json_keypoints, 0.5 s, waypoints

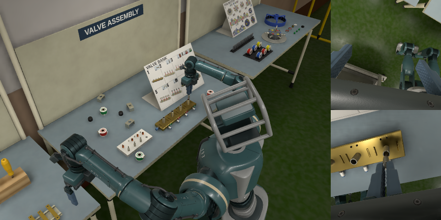R 444 -514 944, -1 1 -100, -25 -97 -1, 5. L 394 427 1188, 0 0 -100, 0 -100 0, 110. Base. Camera -115 796 2039, 36 -66 -66, -88 -48 0
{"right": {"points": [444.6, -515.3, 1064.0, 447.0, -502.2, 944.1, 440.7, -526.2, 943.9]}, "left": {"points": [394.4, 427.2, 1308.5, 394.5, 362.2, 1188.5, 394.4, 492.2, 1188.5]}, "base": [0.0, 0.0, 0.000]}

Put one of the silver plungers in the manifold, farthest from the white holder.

{"right": {"points": [448.2, -517.7, 1054.0, 450.1, -506.9, 934.1, 445.0, -526.6, 933.9]}, "left": {"points": [394.8, 427.0, 1308.5, 394.8, 362.0, 1188.5, 394.8, 492.0, 1188.5]}, "base": [0.0, -0.1, 0.000]}
